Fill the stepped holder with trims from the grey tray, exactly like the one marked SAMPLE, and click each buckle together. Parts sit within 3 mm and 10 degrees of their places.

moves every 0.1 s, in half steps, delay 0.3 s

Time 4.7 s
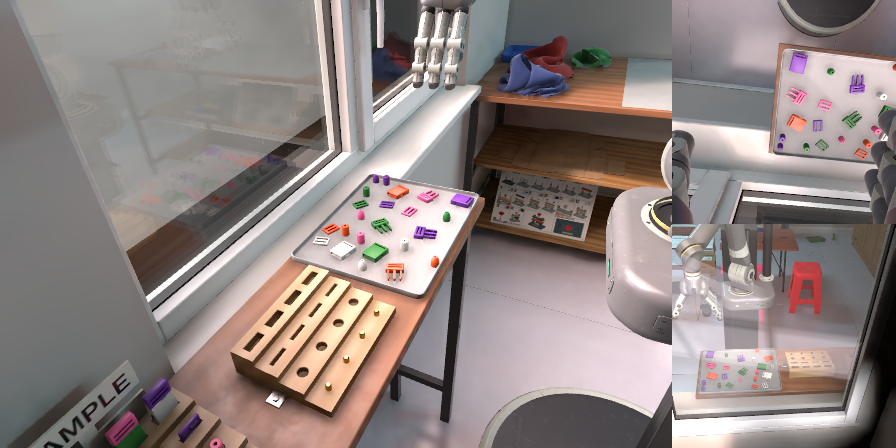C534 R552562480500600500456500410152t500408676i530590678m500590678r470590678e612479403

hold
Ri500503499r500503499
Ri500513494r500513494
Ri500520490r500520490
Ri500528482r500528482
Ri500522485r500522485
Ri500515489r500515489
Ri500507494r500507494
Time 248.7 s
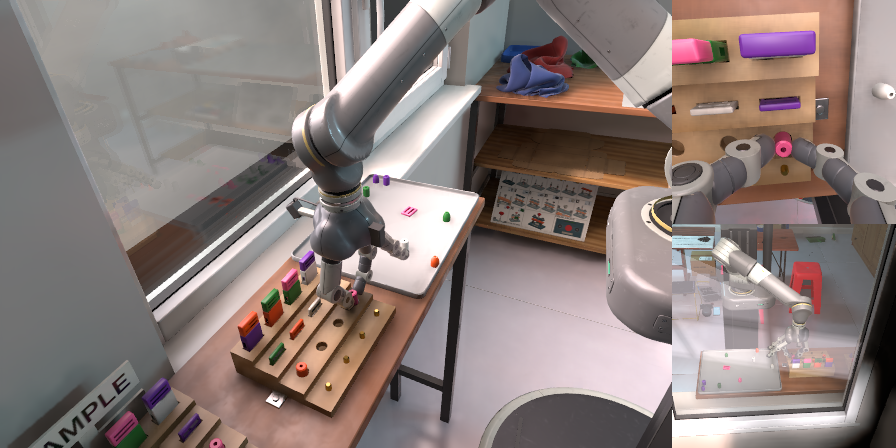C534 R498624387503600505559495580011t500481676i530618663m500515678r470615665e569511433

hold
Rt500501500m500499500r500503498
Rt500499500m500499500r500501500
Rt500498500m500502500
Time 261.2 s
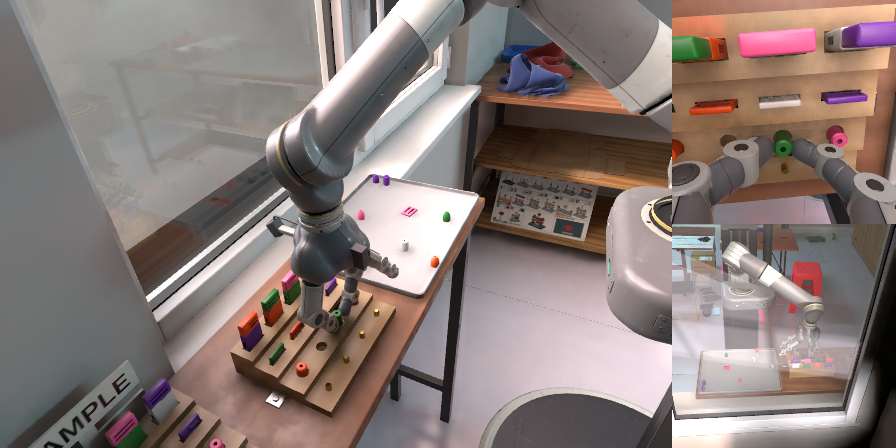C534 R492624375504600504560494580016t500478676i530617663m500517678r470615665e561513426

Ri500506495r500509493
Ri500505496r500507494
R500496500i500503497r500505496
R500490500e503500505
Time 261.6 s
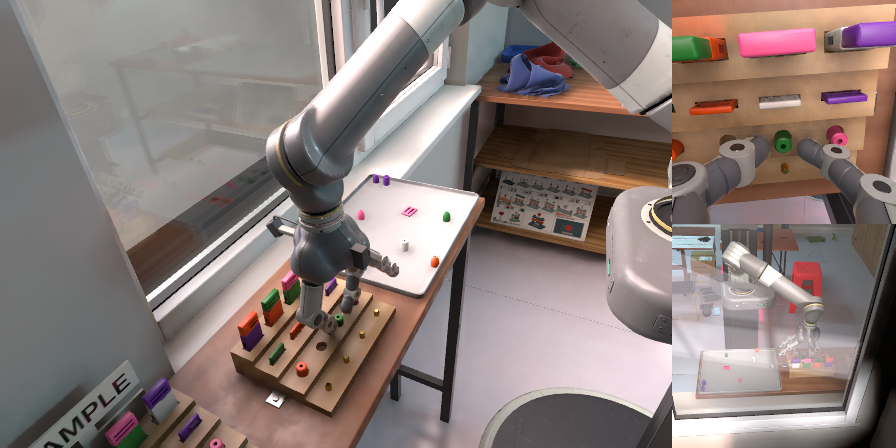C534 R492624375504600504560494580023t500476676i530621660m500522678r470619662e561513426

R500482500r500503497
R500478500i500501499r500502498
R500476500
R500482500r500503497
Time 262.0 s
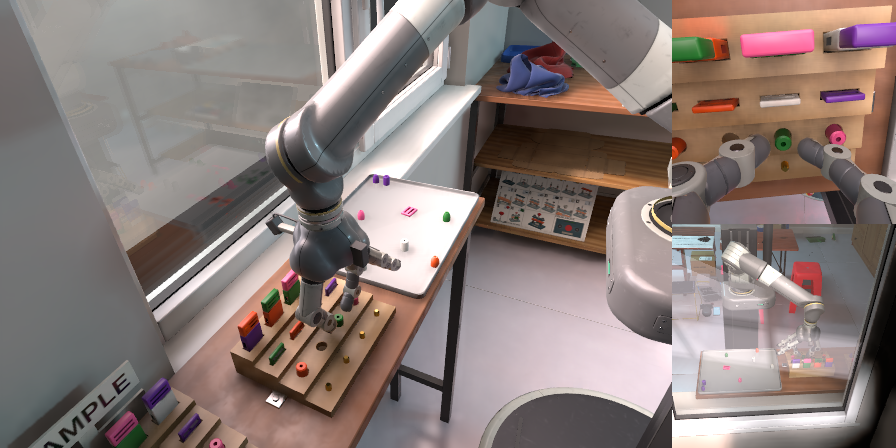C534 R492622376504600504560494580023t500476676i530624657m500522678r470623658e562513426

R501492502r500503497
hold
R500500500
hold
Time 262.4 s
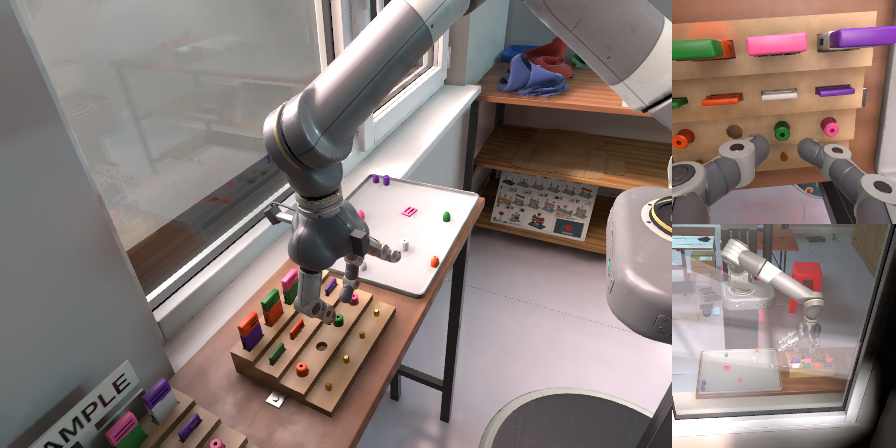C534 R492618375503600504560494580023t500476676i530624657m500522678r470622659e563511426

R500490503
R501474509
R507468527500506500500
R516478553497512500500
R524490574496514498500
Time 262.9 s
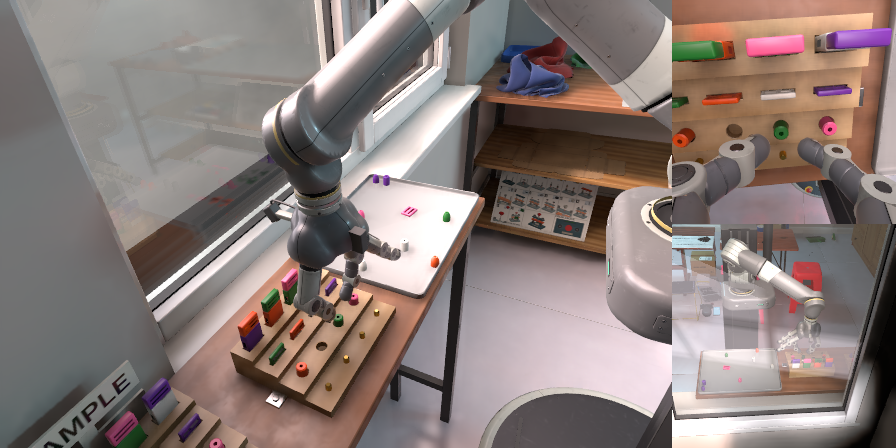C534 R492616376504600504560494580023t500476676i530624657m500522678r470622659e565510426

R526496585498516497500
R526496585498516497500e545494539
R526496585498516497500e546498541
R526496587498518497500t500501500m500499500e545508546
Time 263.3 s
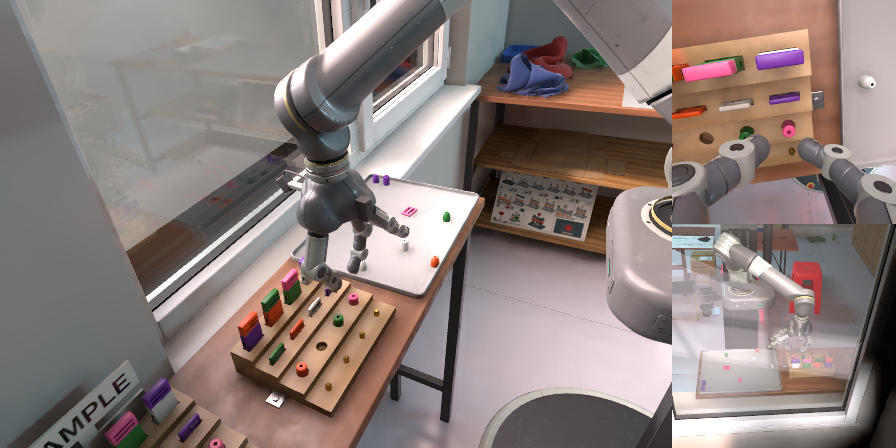C534 R497613391505600502568495573023t500476676i530624657m500522678r470622659e574506432

R525494586497518495500e543516550
R525494583495516496500e542510541
R525494583498516497500e544502530
R525494583498518497500
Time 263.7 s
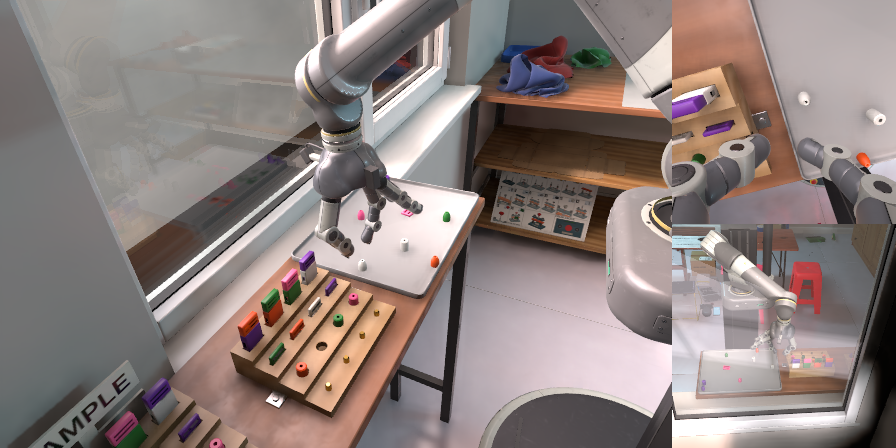C534 R503611410507600499577496564022t500476676i530624657m500522678r470622659e585508442

R522496585498518497500e537514535
R519498588498516497500e536526543
R520504589498516497500e530524535
R519508588498516497500e526518526
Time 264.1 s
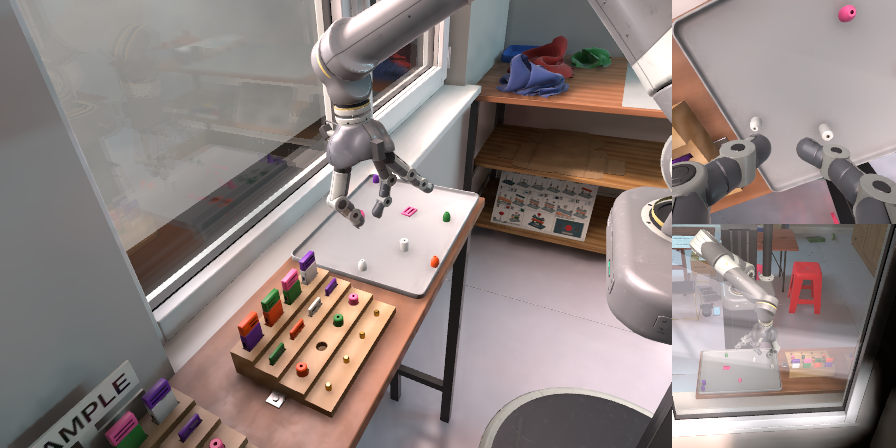C534 R508610429508600495585496553022t500476676i530624657m500521678r470622659e594509450

R516506587499516498500e522516521
R516506587499516498500
R517504589498516497500
R519504588498514497500e520538535
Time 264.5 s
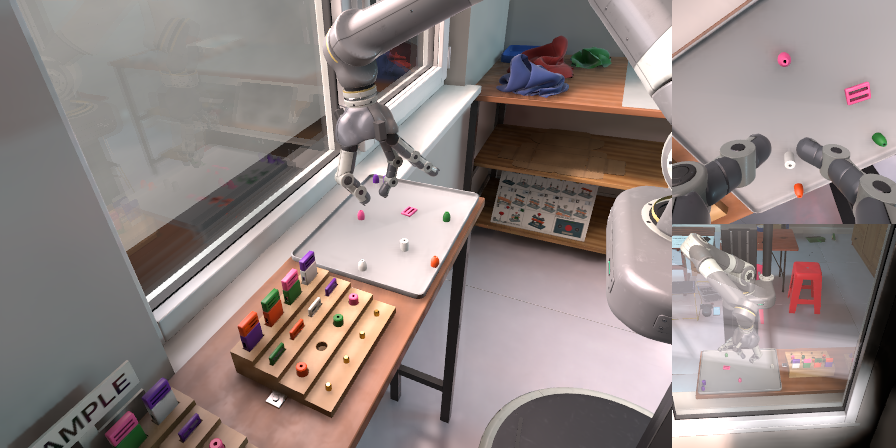C534 R512611449509599492591495542022t500476676i530624657m500521678r470622659e601514456

R517506586499514498500e521544536
R517506589499516498500e512532523
R516506584498516497500e510536525
R516508584498516497500e511544529
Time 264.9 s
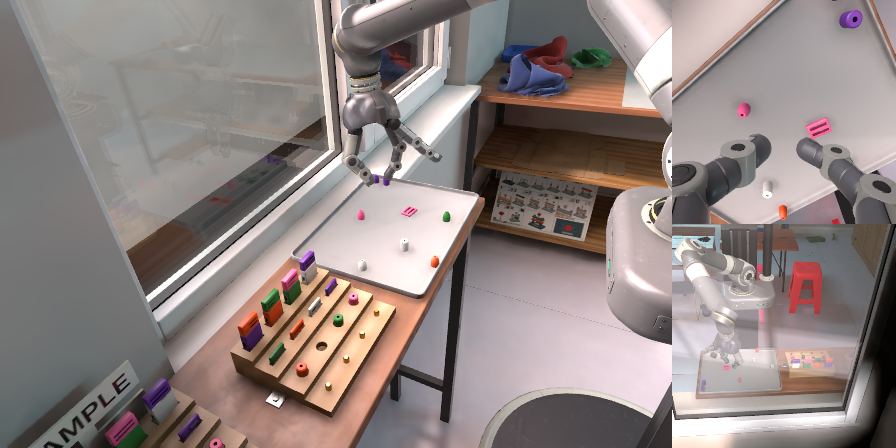C534 R516612468509599488595495531022t500476676i530624657m500521678r470622659e605521463

R519510588499516498500e506540523
R516520570499514498500
R508534541500508500500
R501540519500504500500
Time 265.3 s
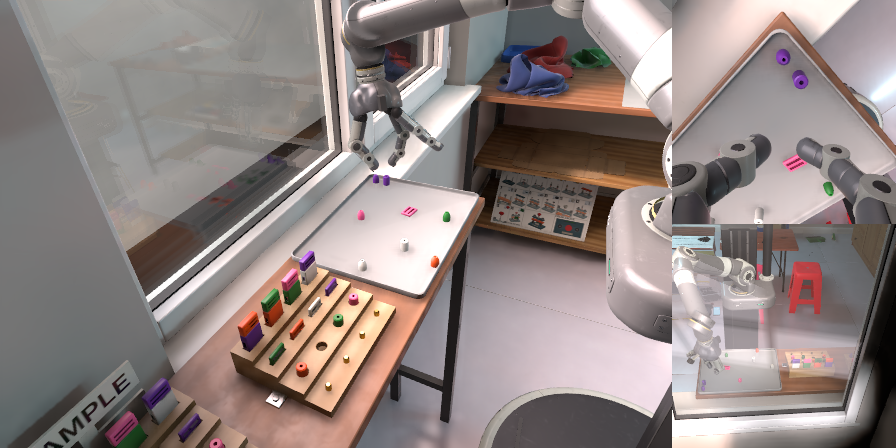C534 R521614488509598485598494519022t500476676i530624657m500521678r470622659e607530468

R499536508
R500524503
R500510500
hold
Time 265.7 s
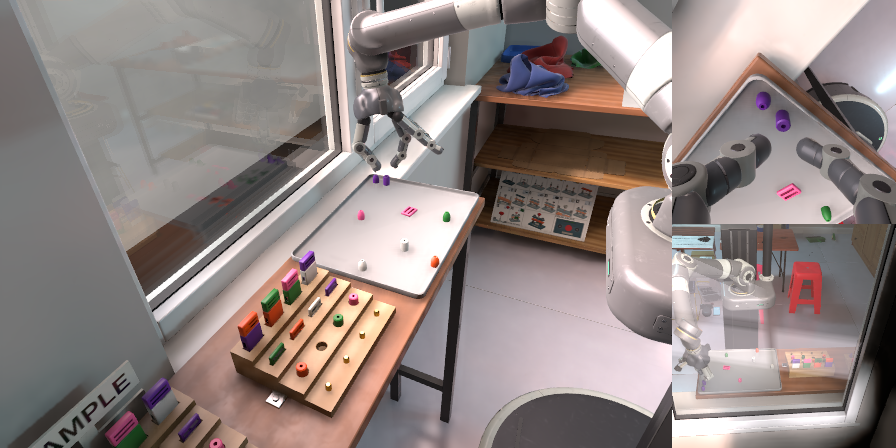C534 R522622494509598483599493515022t500476676i530624657m500521678r470622659e606536471

hold
hold
R500502500
R503504500503500500500
R503508500
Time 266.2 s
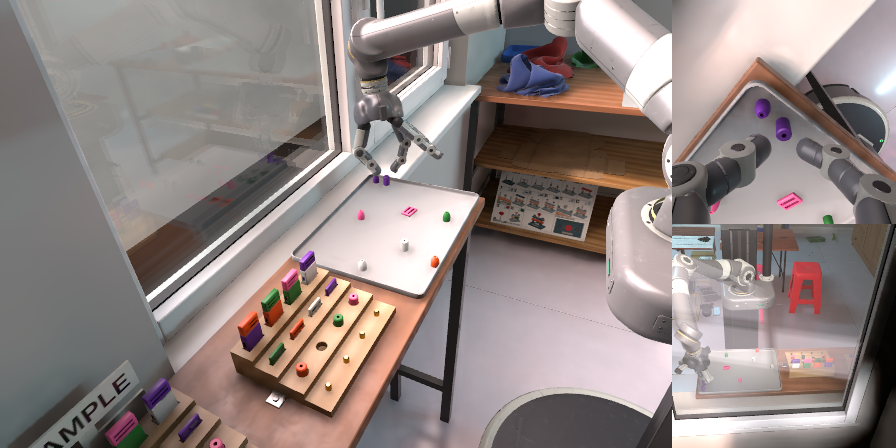C534 R522623494509598484599493515022t500476676i530624657m500521678r470622659e606536471

R503510500
R502514499
R502512499
R500508500
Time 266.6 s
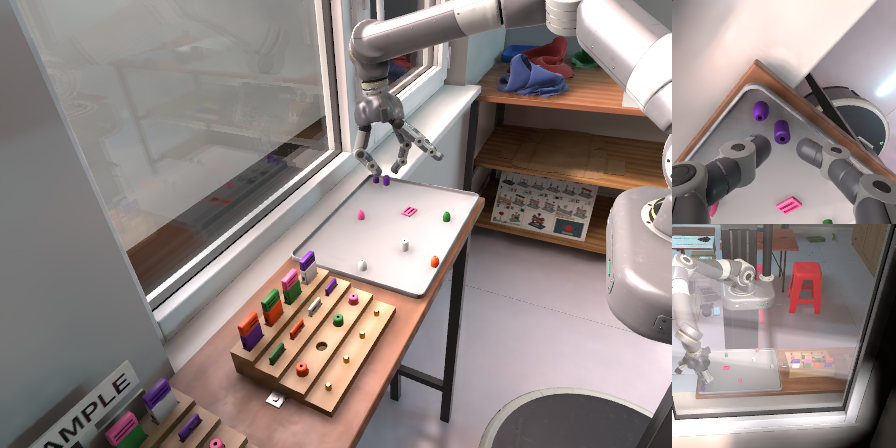C534 R522625494509598485599493515022t500476676i530624657m500521678r470622659e606536471

R499506498
R499504498
hold
hold
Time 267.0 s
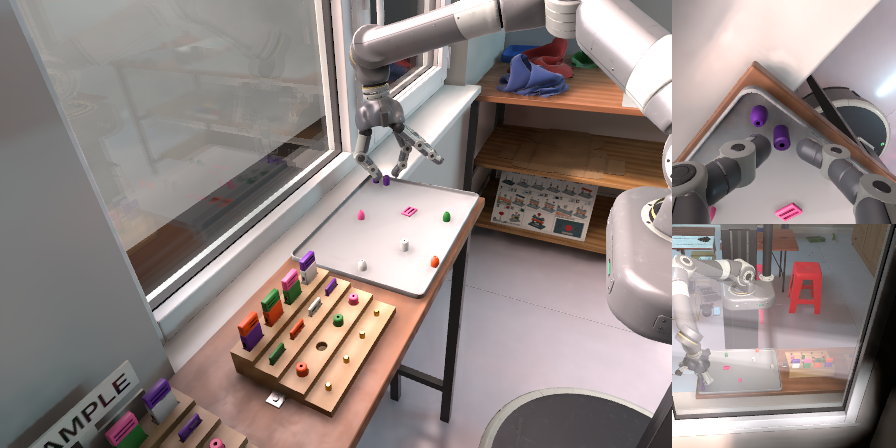C534 R522627494509598485599493515022t500476676i530624657m500521678r470622659e606537471

R500502500
R500504497
R500506497
R500506500
R501506502
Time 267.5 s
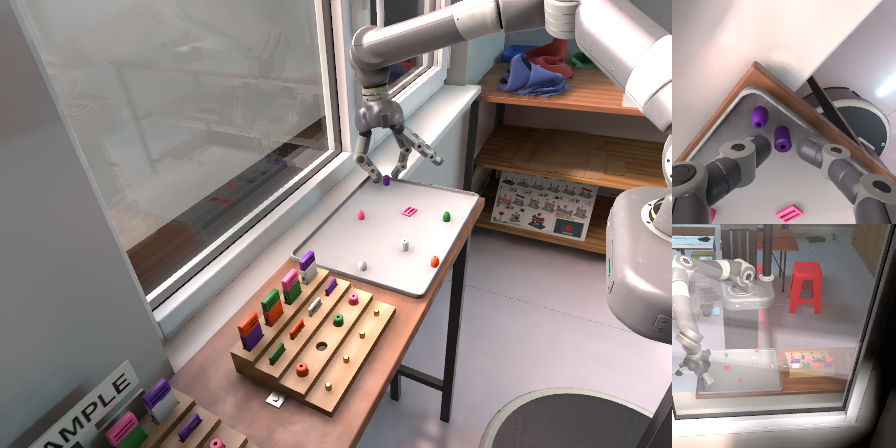C534 R522628494509598485599493515022t500476676i530624657m500521678r470622659e606537471

R500504500
R500502500
Rt500503500m500495500r500503497
R500500500t500504500
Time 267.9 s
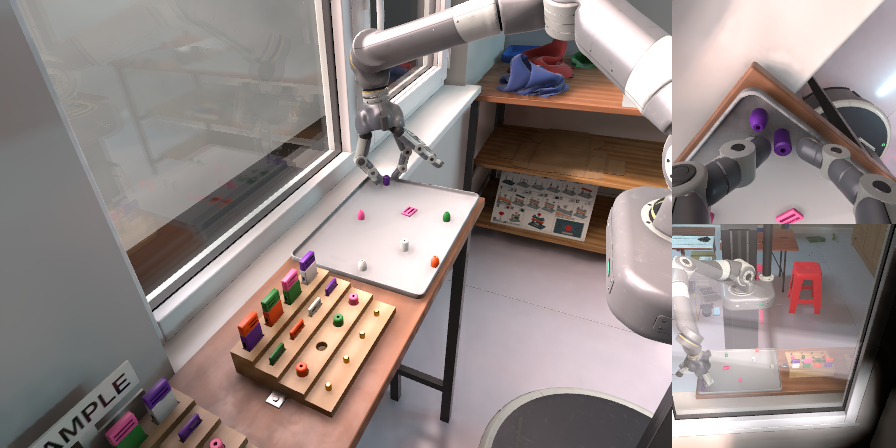C534 R522629494509598485599493515022t500476676i530624657m500521678r470622659e606538472

Rt500504500m500494500
Rt500504501m500494500r500503497
Rt500504501m500494500
Rt500501500i500499501m500497499r500502498
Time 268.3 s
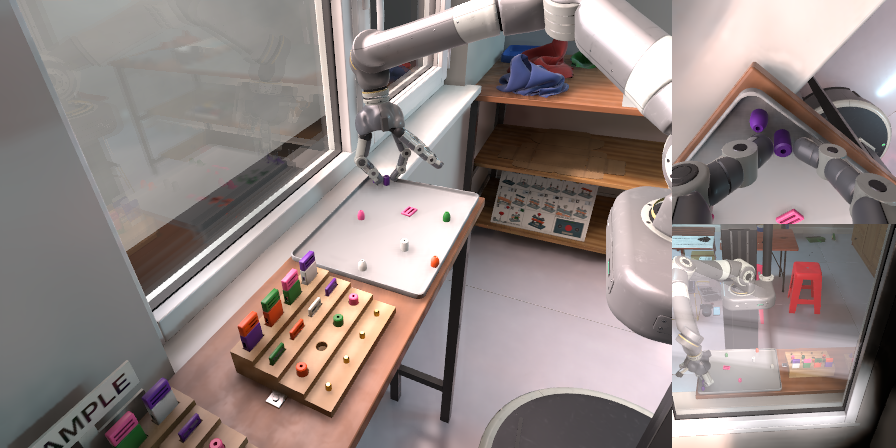C534 R522629494509598485599493515014t500479676i530624657m500517678r470621660e606538472

Ri500498503r500501499
Ri500497503r500501499
Rt500501499i500495504r500501499
hold
Ri500496503m500498499
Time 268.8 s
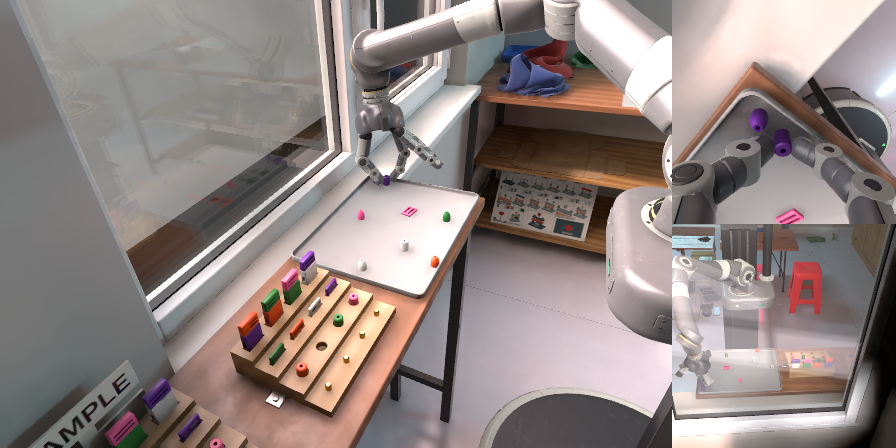C534 R522629494509598485599493515013t500480676i530623658m500516679r470620661e606538472

R500498500
R500488500
R499474498
R498458494
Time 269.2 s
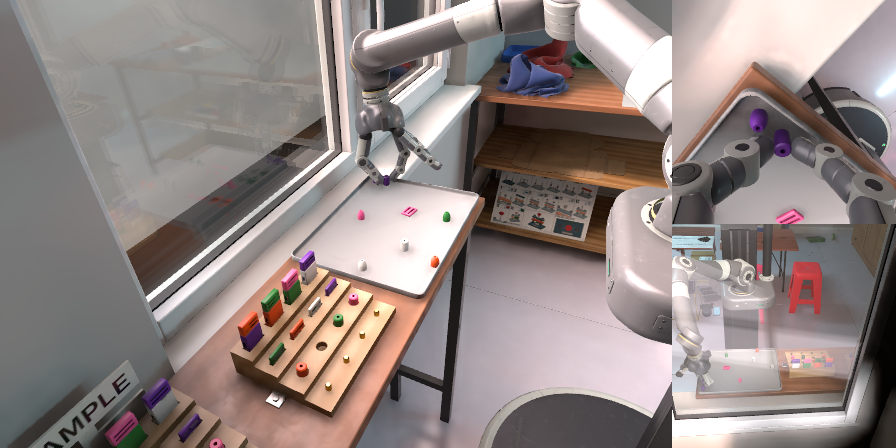C534 R522629494509598485599493515013t500480676i530618662m500516678r470618663e606538472

R498448484499498498500e503476490
R494456457499492498500
R490472428500488500500
R487484413500488500500
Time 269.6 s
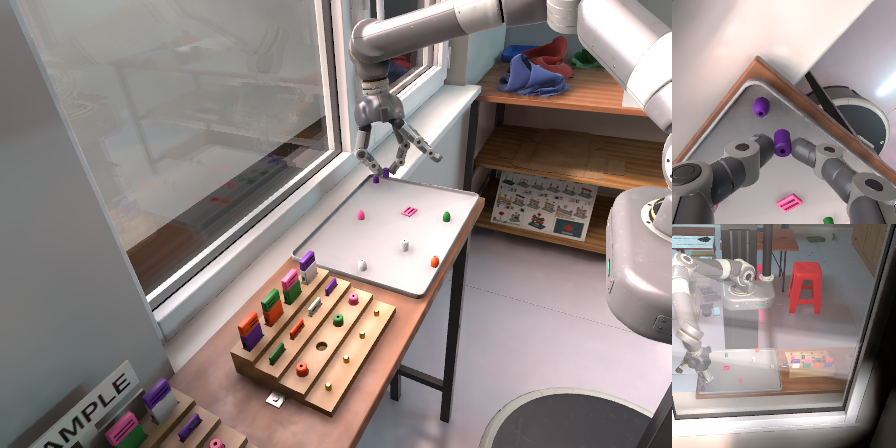C534 R522620492509598485599493515013t500480676i530617663m500516678r470618663e607534470

R489488412499486498500
R487492413499486498500e492484489
R486490412498486501500
R486488412498486501500
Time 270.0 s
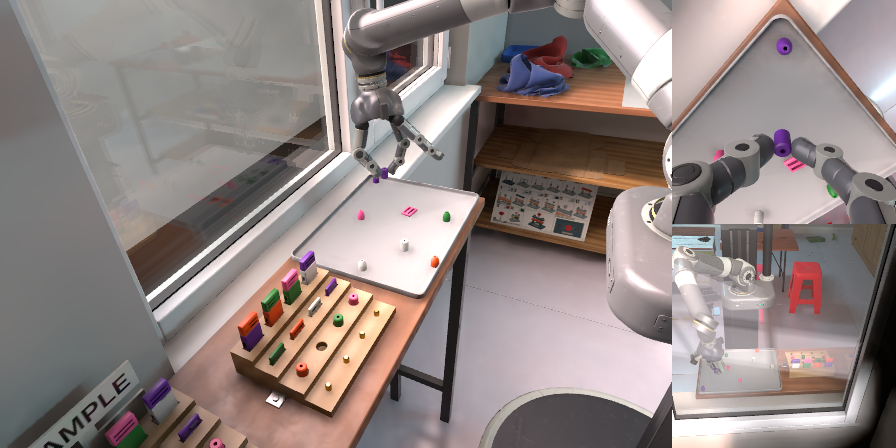C534 R519616475511598486597493525013t500480676i530617663m500516678r470618663e607526466

R486488412499488498500
R486490412499488498500e478486484
R486490409497486500500e478490486
R490488411498486501500e477486485
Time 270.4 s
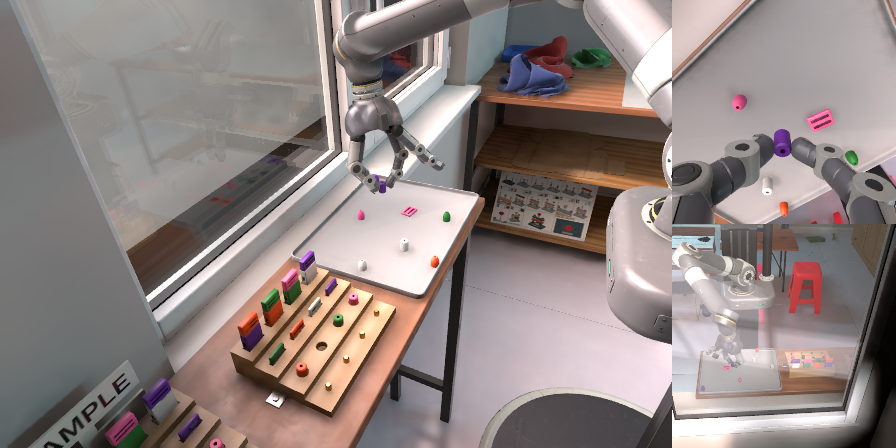C534 R516614455512598487594493535013t500480676i530617663m500516678r470618663e603522463

R489488412500486500500e474484481
R486490412499488498500e469488481
R483490411497488500500e465492478
R479494412498486501500e458496476
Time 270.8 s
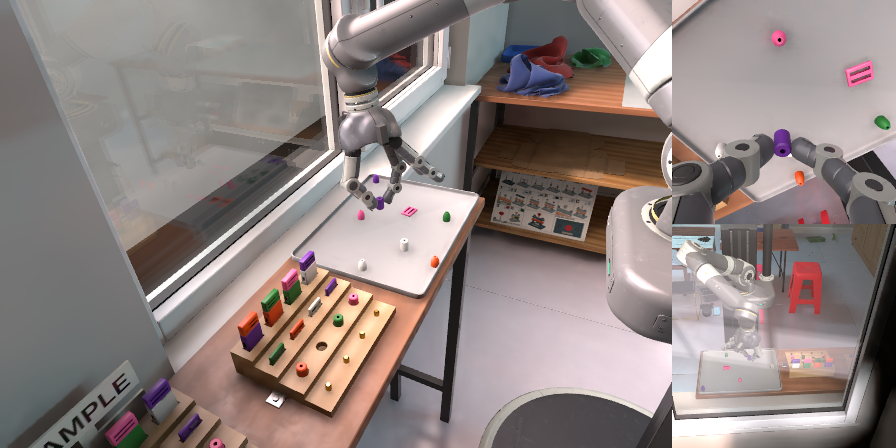C534 R513611435514598489589493545013t500480676i530617663m500516678r470618663e598519459

R473498411500484500500e448502476
R465504414500484500500
R459510419497484500500
R462510419497484500500
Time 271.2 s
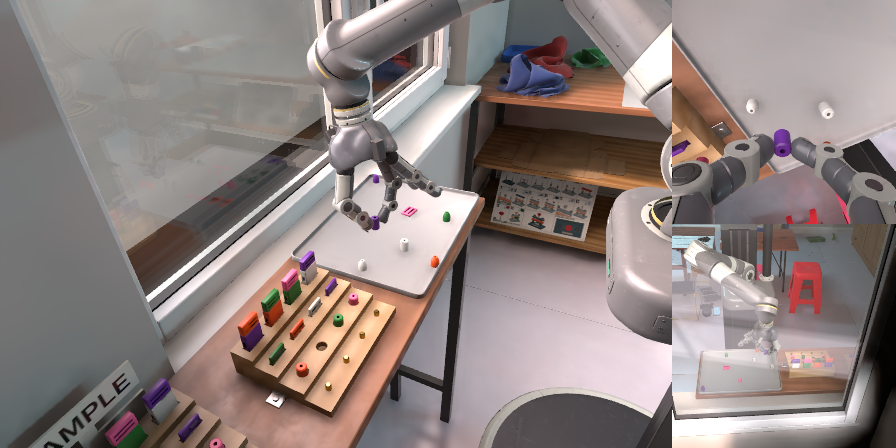C534 R508610415515598490584493554013t500480676i530617663m500516678r470618663e588518454

R463510418498484501500e437518467
R462510416500484503500e436520465
R461508418501484502500e436520459
R462508419500484500500
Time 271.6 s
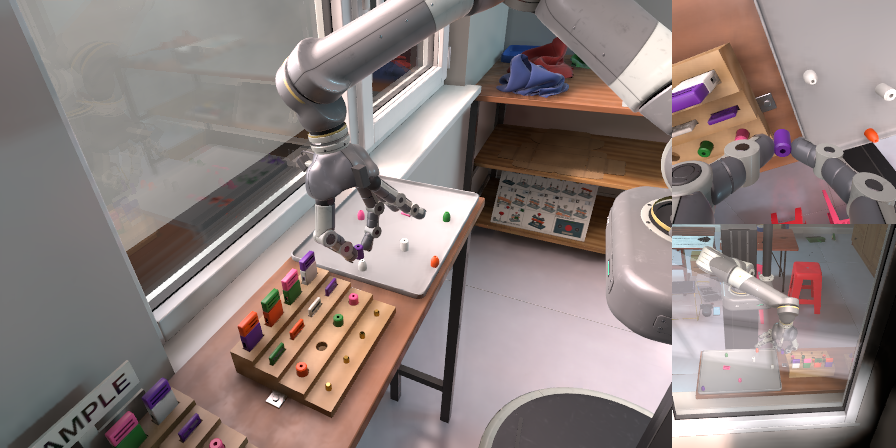C534 R500612397517598491576493564013t500480676i530617663m500516678r470618663e573521446

R465508420498484501500
R466506421500484503500
R469510426500484503500
R475522441498488501500e460528465
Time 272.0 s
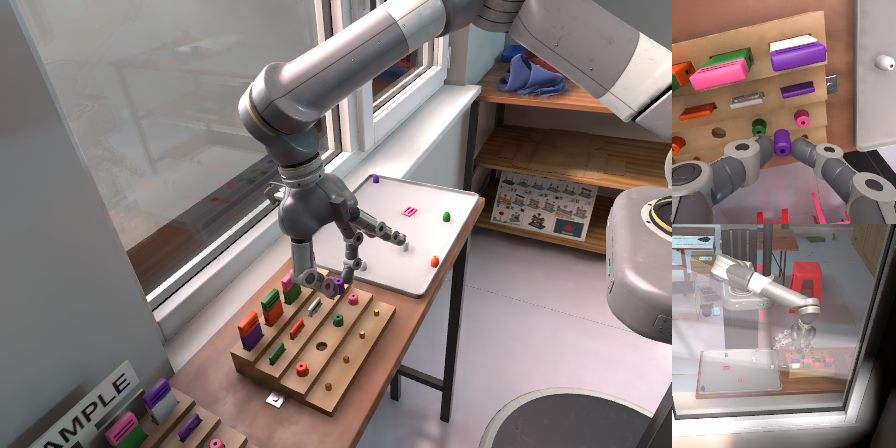C534 R491614378518598493567492573013t500480676i530617663m500516678r470618663e559525436

R486532463498494501500e472530481
R494532485e484522494
R499524496e492514503
R500514500
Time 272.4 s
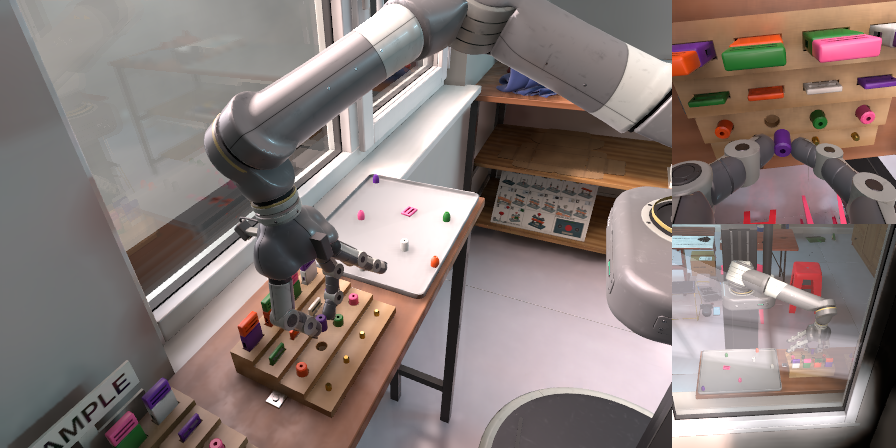C534 R485619365519598495560493579013t500480676i530617663m500516678r470618663e550531428

hold
R501500502
hold
hold
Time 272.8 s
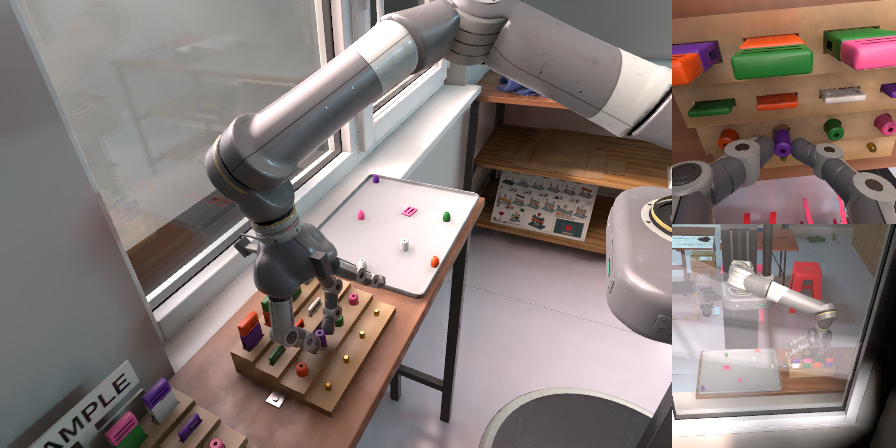C534 R485622365518598494561493579013t500480676i530617663m500516678r470618663e549533428

R500500500
R497502500
hold
R500504500
R500504500
R500504500
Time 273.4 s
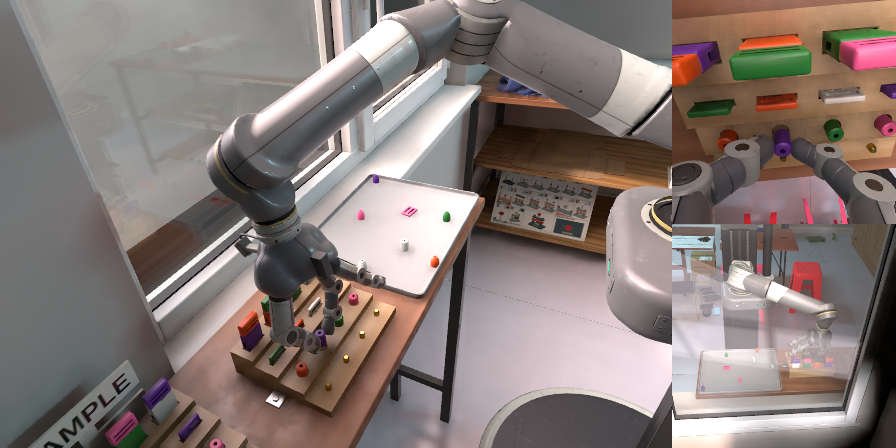C534 R485623365518598494561493579013t500480676i530617663m500516678r470618663e548533428

R500504500
hold
R500502500
hold
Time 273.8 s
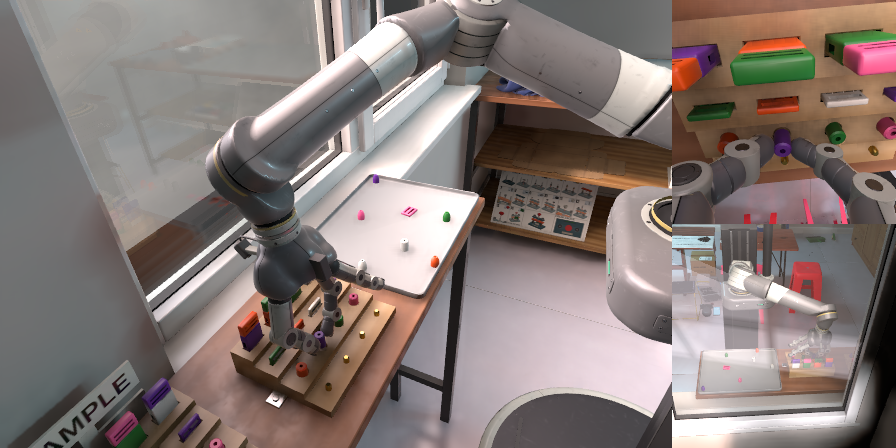C534 R485624365518598494561493579013t500480676i530617663m500516678r470618663e548534428

hold
hold
Rm500499500r500501499
Rt500499500m500499500r500501500
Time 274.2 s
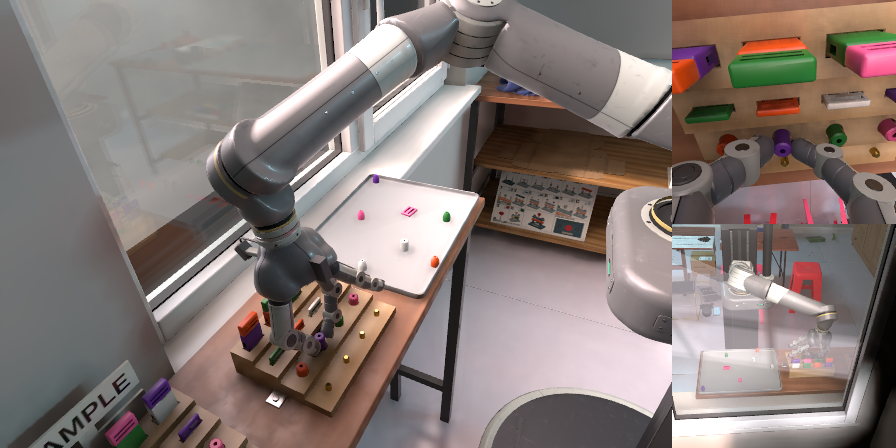C534 R485624365518598494561493579013t500480676i530617663m500516678r470618663e548534428

Rt500498500m500502500
Rt500497500m500503500r500501499
Rt500496500m500505500r500500501
Rt500498500i500502499m500505500r500501499
Ri500505497r500504497
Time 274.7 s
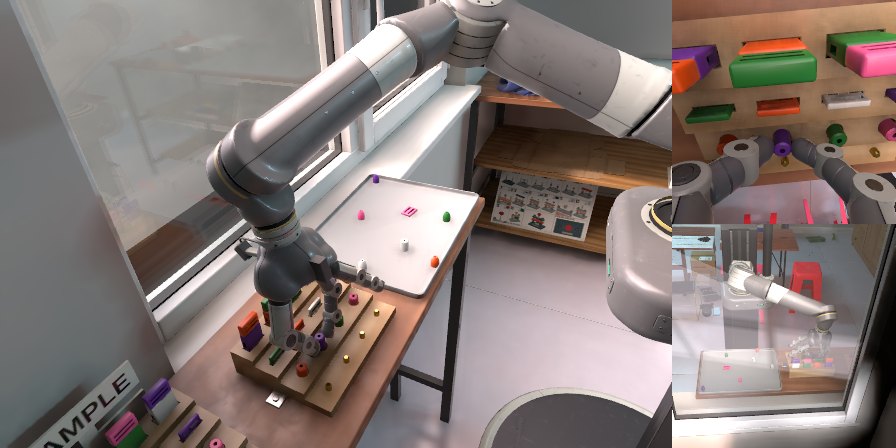C534 R485624365518598494561493579017t500478676i530617663m500518679r470618663e548534428

Ri500505496r500505495
R500498500i500504497r500508493
R502494499i500503497r500505496
R502488499i500504496r500505496
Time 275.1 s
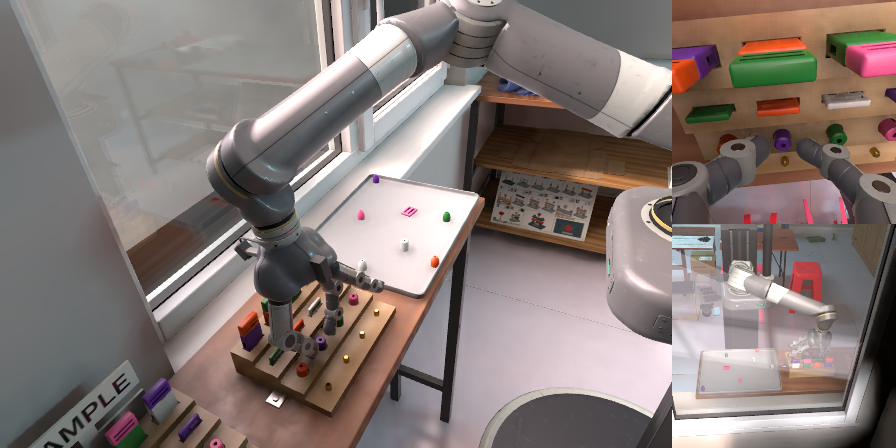C534 R485624365518598494561493579023t500476676i530622660m500522679r470618663e548534428

R500484500i500502498m500499500r500505496
R500480503
R501476502
R501480502
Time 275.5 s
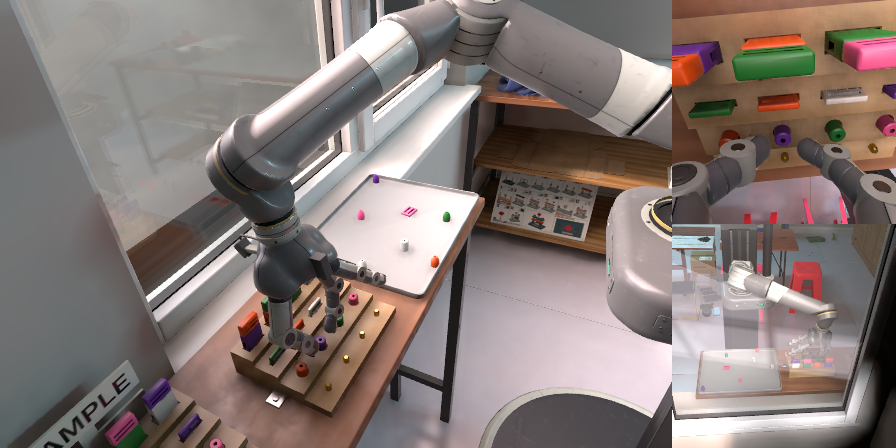C534 R485622364518598494561494579023t500476676i530624657m500522679r470623659e549532428

hold
hold
hold
hold
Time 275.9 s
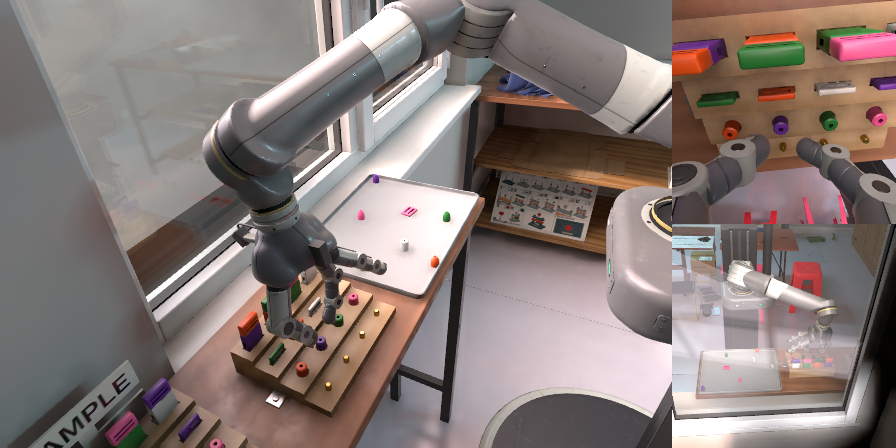C534 R485618365518598494561494579022t500476676i530625657m500521679r470625657e550530427

R503482505
R508468514501498502500
R519472540502498503500e530480528
R529484565m500501500e541484547
R532490583501500502500e550482553
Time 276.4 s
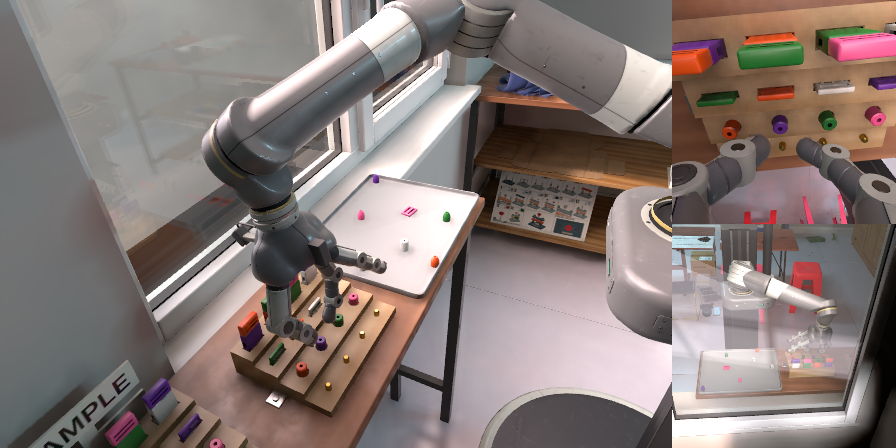C534 R485616366518598495560494579022t500476676i530625657m500521679r470625657e552528428

R531490584502500503500e555482552
R534492582504500502500e557486548
R535494583504498502500t500499500e558486547
R536494585502498503500e563488546
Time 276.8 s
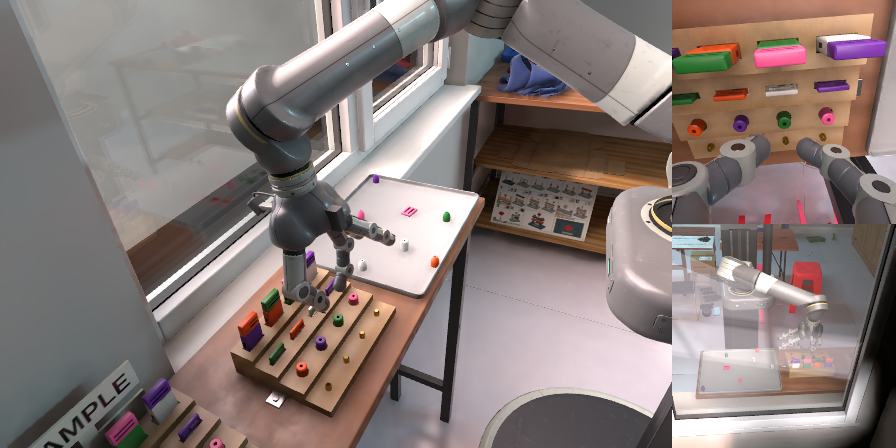C534 R492612381515599496560494580023t500476676i530625657m500522679r470625657e563524439

R535494586502500503500e563490543
R533496587504500502500e560494538
R526496587504500502500e556498536
R517504589504500502500e549508534
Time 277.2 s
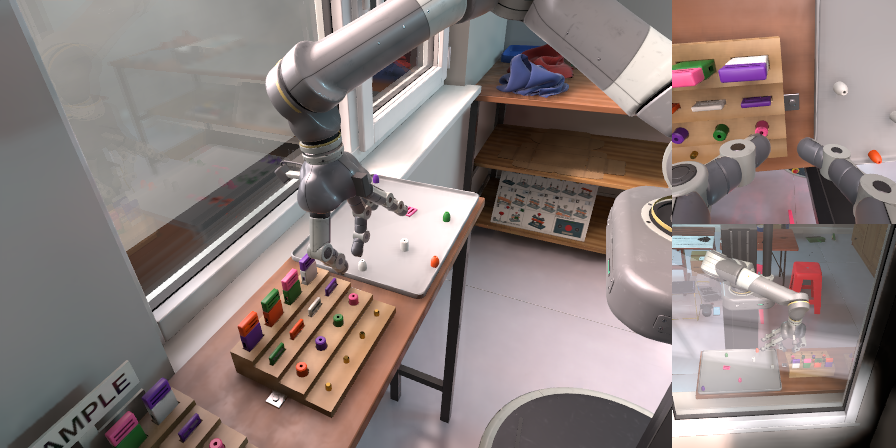C534 R500610399512599498560494580023t500475676i530625657m500522679r470625657e577521450

R508510593502498503500e541516532
R502510592502498503500e535518529
R499506592505500504500e531518527
R501508590505500504500
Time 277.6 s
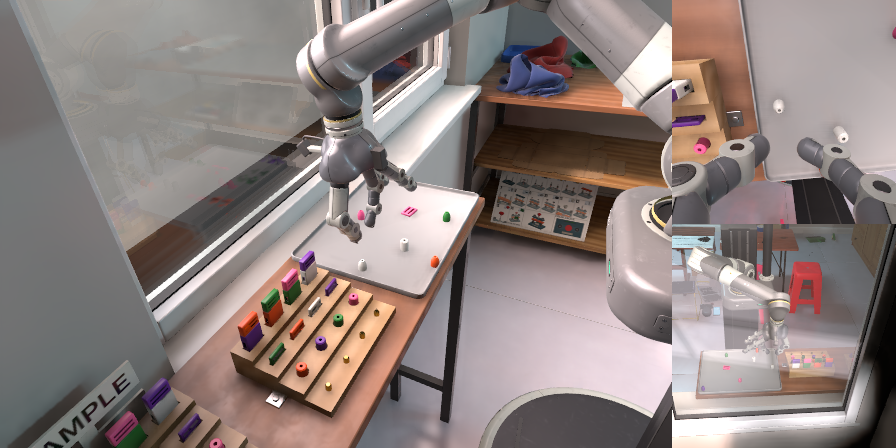C534 R505611419509600500560494580024t500475676i530625657m500522679r470625657e589523458

R498512590503500505500
R498516590503500505500
R499518584503500505500e522530524
R498530563e514536522
